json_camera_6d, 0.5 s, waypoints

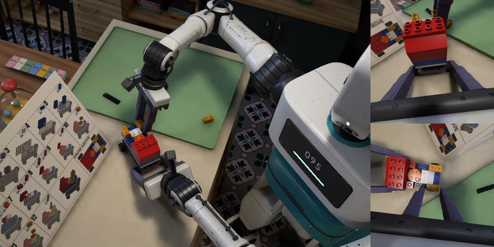R -124 -3 1247, -22 65 73, -50 -72 48, 40. L -108 128 1248, -43 -17 89, 86 -39 34, 89. Base. Camera 1110, 5 -58 -81
{"right": {"position": [-0.124, -0.003, 1.247], "rotation": [-0.837, 0.262, -0.481, -0.502, -0.717, 0.483], "gripper": 0.040}, "left": {"position": [-0.108, 0.128, 1.248], "rotation": [-0.288, -0.906, -0.310, 0.857, -0.388, 0.339], "gripper": 0.089}, "base": [0.000, 0.000, 0.000]}

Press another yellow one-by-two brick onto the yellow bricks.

{"right": {"position": [-0.093, -0.031, 1.226], "rotation": [-0.865, 0.292, -0.408, -0.480, -0.718, 0.504], "gripper": 0.040}, "left": {"position": [-0.107, 0.128, 1.248], "rotation": [-0.286, -0.907, -0.309, 0.858, -0.386, 0.339], "gripper": 0.080}, "base": [0.000, 0.000, 0.000]}
